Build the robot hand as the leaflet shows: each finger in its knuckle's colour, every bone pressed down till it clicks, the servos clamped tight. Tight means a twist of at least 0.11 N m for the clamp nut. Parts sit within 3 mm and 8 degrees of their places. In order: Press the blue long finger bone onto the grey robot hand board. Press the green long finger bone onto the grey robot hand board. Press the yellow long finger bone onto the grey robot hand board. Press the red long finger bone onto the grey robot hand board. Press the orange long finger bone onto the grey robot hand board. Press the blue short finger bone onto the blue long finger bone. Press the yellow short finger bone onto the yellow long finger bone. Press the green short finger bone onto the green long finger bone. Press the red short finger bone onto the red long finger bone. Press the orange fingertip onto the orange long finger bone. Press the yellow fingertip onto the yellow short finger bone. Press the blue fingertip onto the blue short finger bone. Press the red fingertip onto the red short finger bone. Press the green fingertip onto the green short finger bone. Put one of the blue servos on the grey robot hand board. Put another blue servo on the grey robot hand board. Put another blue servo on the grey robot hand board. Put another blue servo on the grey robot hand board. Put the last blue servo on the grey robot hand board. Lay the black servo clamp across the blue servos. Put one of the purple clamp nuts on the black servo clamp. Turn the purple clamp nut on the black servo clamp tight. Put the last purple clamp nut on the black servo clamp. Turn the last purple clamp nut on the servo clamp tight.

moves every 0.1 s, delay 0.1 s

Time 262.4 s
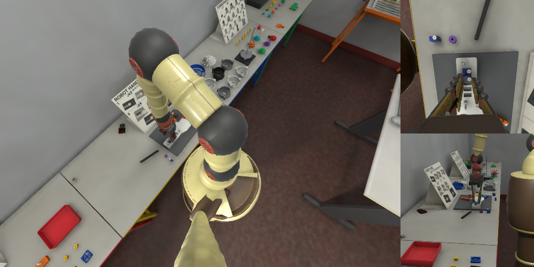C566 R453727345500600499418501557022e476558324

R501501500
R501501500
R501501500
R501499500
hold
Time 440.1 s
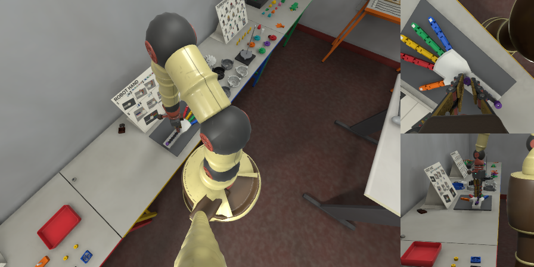C566 R465721358500600500510500401019e486554329

R501499499500515500500
R501499499500510500500
hold
hold
R501499499500500500515
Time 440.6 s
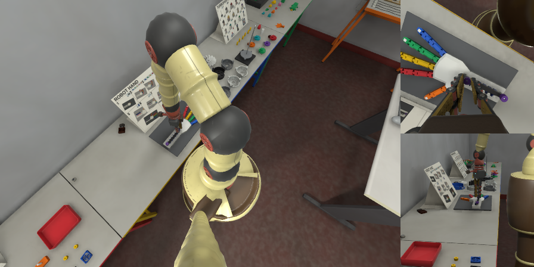C566 R465721358500600500490500400019e485554329

R501499499500500500511
hold
hold
hold
hold
R500498501
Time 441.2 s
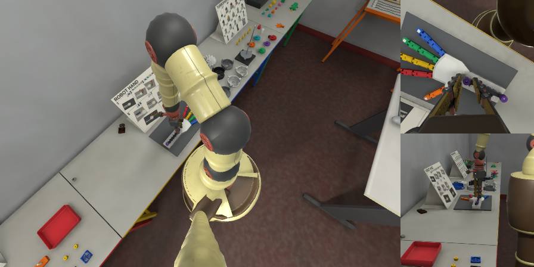C566 R465722358500600500490500400030e485554329

hold
hold
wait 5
R501499499500497500500
R501499499500486500500
R501498499500474500500
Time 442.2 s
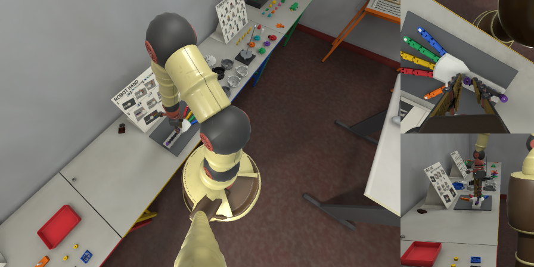C566 R465722358500600500493500400030e485554329

R501498500500468500500
R501498500500467500500
R501499500500467500500
R500499499500467500500
R500499499500467500500
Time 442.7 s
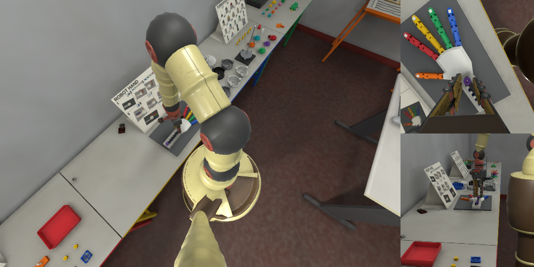C566 R465721358500600500547500412030e485554329

R501499499500467500500
R501498500500466500500
R501498500500466500500
R501498500500467500500
R501499500500467500500
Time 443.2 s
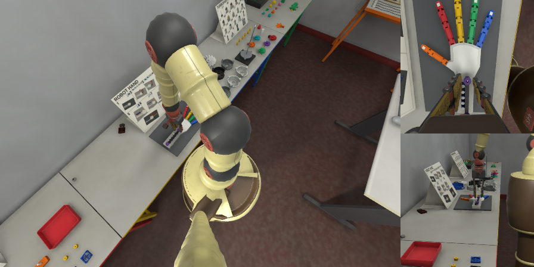C566 R465721358500600500588500452030e485554329

R501499500500467500500
R500499500500467500500
R500499499500467500500
R501498499500467500500
R501498499500467500500
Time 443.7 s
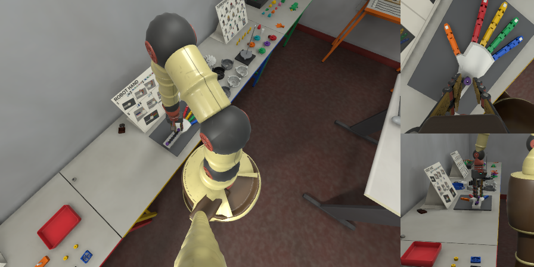C566 R465722358500600500600500508030e485554329

R501498500500467500500
R501499499500467500500
R501499500500467500500
R501499499500467500500
R501499500500467500500
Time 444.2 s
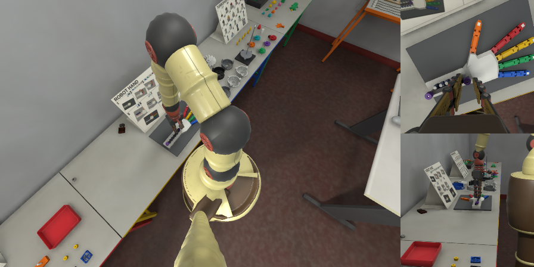C566 R465721358500600500579500561030e485554329

R501498499500467500500
R501498499500467500500
R501498499501467500500
R501499500500466500500
R501499500500469500500
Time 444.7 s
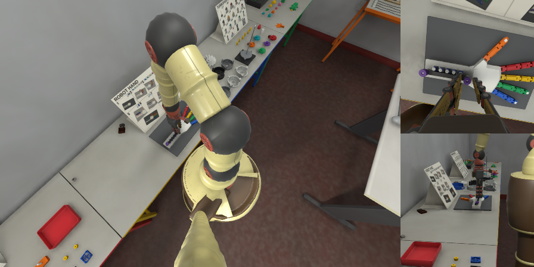C566 R465721358500600501532499595030e485554329

R500499500500481500500
hold
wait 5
R501499499500500500470
hold
hold
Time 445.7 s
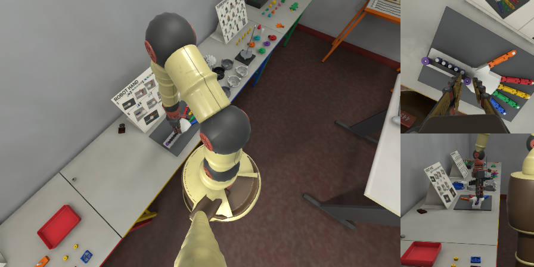C566 R465722358500600500510500599030e485554329

hold
hold
hold
R501498499
hold
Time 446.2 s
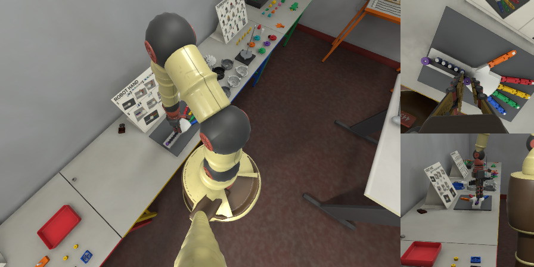C566 R465722358500600500510500599019e485554329

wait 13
R500498500
hold
hold
R500498500500503500500
R501498500500517500500
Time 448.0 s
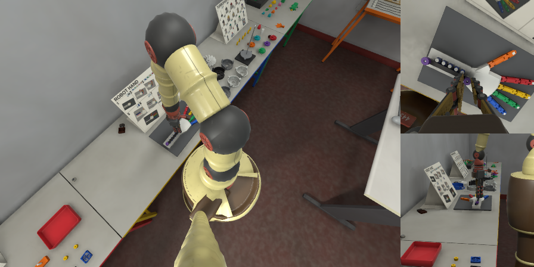C566 R464722358500600500510500600019e485554329

R501498500500532501500
R501498500501541501500
R501498500500542500500
R500498500500542500500
R500498500500542500500
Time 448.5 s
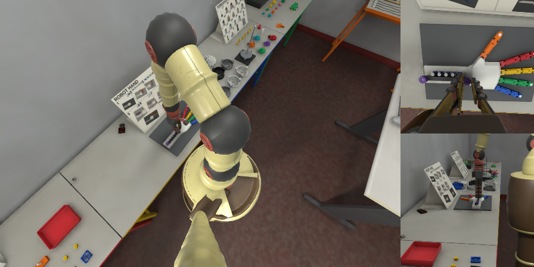C566 R465722358500600500557500582019e485554329

R500498500500542501500
R501498499500541501500
R501498499501541500500
R501498499500542500500
R501498499500542500500
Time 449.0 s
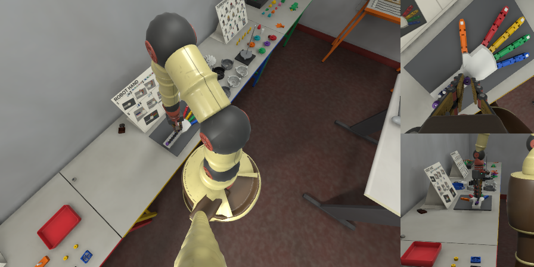C566 R465722358500600500597500523019e485554329

R501498499500542500500
R501498499500541500500
R501498499500542501500
R501498499500542500500
R501498499500542500500
